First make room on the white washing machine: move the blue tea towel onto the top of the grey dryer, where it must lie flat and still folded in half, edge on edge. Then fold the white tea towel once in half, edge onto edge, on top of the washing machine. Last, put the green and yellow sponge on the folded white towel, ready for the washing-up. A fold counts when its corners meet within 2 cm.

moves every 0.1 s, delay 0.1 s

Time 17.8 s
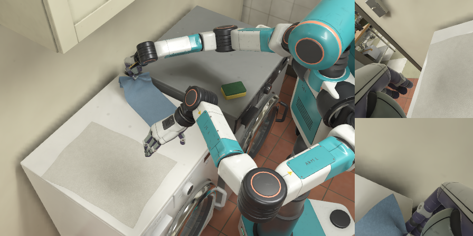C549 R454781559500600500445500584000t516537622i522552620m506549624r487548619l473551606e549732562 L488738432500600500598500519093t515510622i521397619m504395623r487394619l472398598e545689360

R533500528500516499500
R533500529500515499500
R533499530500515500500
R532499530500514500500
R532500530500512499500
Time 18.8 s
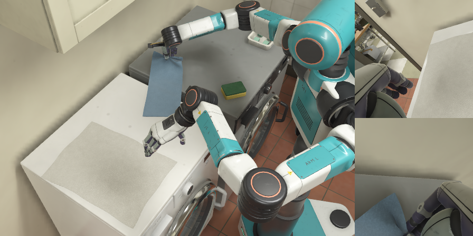C549 R487781590500600504490496599000t515538622i522551620m506549624r487548619l473551606e570720580 L488738432500600500598500519093t515510622i521397619m504395623r487394619l472398598e545689360

R531500530508509499500
R530499530508509499500
R530499530508509499500
R530499531508509499500
R529500532508509499500
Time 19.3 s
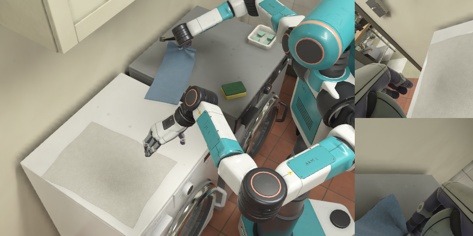C549 R504781607502598518508482598000t515538622i522551620m506550624r487548619l473551606e576706585 L488738432500600500598500519093t515510622i521397619m504395623r487394619l472398598e545689360

R528500532508510498500
R528500532508511498500
R528500532506511498500
R528501533504511498500
R528502534502512499500
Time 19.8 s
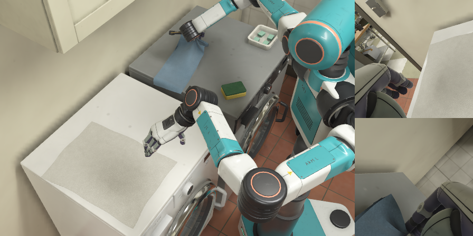C549 R521781627510595531527467591000t515538622i522551620m506550624r487548619l473551606e577697586 L488738432500600500598500519093t515510622i521397619m504395623r487394619l472398598e545689360

R526504532501511500500
R519511523498508501500
R511518513495505502500
R504519505495503502500
R501515501496501502500
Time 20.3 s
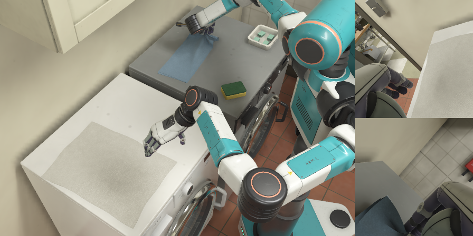C549 R531788640513596526541471586000t515538622i522551620m506550624r487548619l473551606e577700586 L488738432500600500598500519093t515510622i521397619m504395623r487394619l472398598e545689360

R500508499
hold
hold
hold
hold
R499495498502500500500
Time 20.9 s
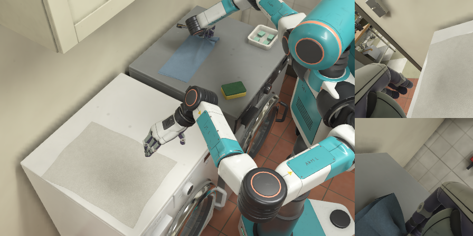C549 R531791639512596523542474587000t515538622i522551620m506550624r487548619l473551606e578702586 L488738432500600500598500519093t515510622i521397619m504395623r487394619l472398598e545689360

R498490495503500499500
R495487490505500498500
R493488486505500498500
R491496483503501499500
R491503482
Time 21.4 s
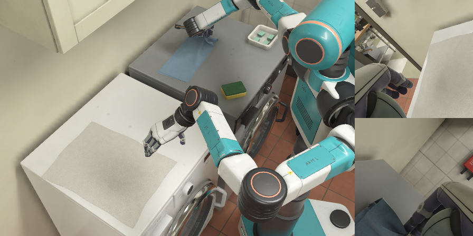C549 R528786635514594530541467585000t515538622i522551620m506550624r487548619l473551606e577703586 L488738432500600500598500519093t515510622i521397619m504395623r487394619l472398598e545689360

R492509484498500501500
R494510488495500502500
R496508492495500503500
R497506494496500502500
R499503497497500501500
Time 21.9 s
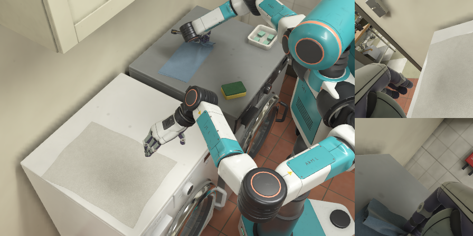C549 R525790628512596525543473586000t515538622i522551620m506550624r487548619l473551606e577707585 L488738432500600500598500519093t515510622i521397619m504395623r487394619l472398598e545689360

hold
hold
hold
R502500503
R504501507
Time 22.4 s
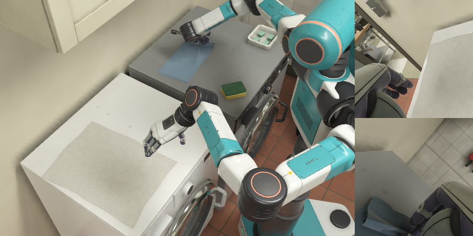C549 R525791628511597523543475587000t515538622i522551620m506550624r487548619l473551606e577707586 L488738432500600500598500519093t515510622i521397619m504395623r487394619l472398598e545689360

R506502511500501500500
R508502513
R508501514499501501500
R508500515498501501500
R508500513498501501500
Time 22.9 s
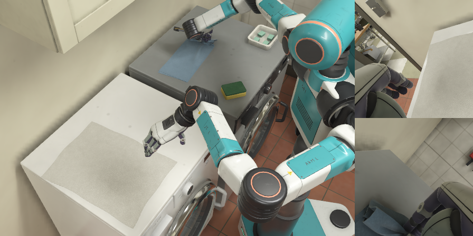C549 R528792635511597521544476586000t515538622i522551620m506550624r487548619l473551606e578704586 L488738432500600500598500519093t515510622i521397619m504395623r487394619l472398598e545689360

R507500511498501501500
R505499509498501501500
R503499506
R501500503
hold
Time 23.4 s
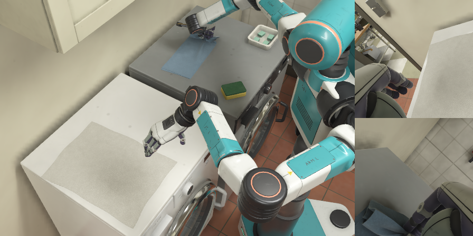C549 R530792639510598519546479586000t515538622i522551620m506550624r487548619l473551606e578702586 L488738432500600500598500519093t515510622i521397619m504395623r487394619l472398598e545689360

hold
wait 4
R501500499
hold
R500500500
hold
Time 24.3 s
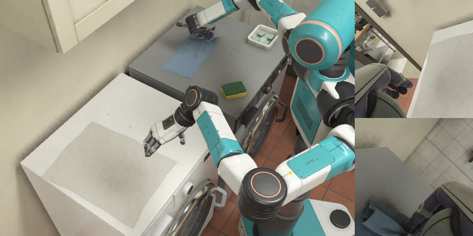C549 R530792639510598519546479586000t515538622i522551620m506550624r487548619l473551606e578702586 L488738432500600500598500519093t515510622i521397619m504395623r487394619l472398598e545689360

R500499500
R501494500502500500500
R501488500503500499500
R501483501504501498500
R502482503505501497500
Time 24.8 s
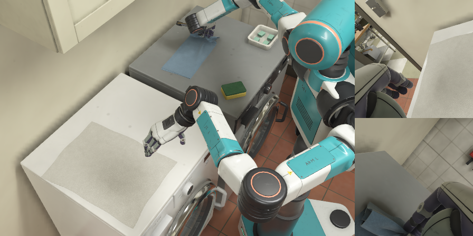C549 R531787639511597522546475585000t515538622i522551620m506550624r487548619l473551606e577699586 L488738432500600500598500519093t515510622i521397619m504395623r487394619l472398598e545689360

R502485503504500497500
R502489503503500498500
hold
R501499501
hold
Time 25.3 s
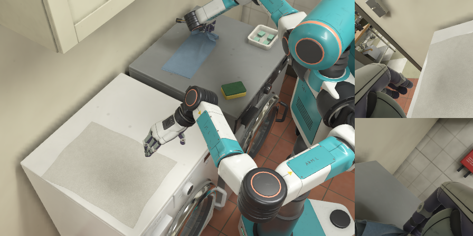C549 R531783640514595527545470584000t515538622i522551620m506550624r487548619l473551606e577696586 L488738432500600500598500519093t515510622i521397619m504395623r487394619l472398598e545689360

hold
hold
R499503498501500500500
R499507496502500499500
R498512496502500499500
R498514497
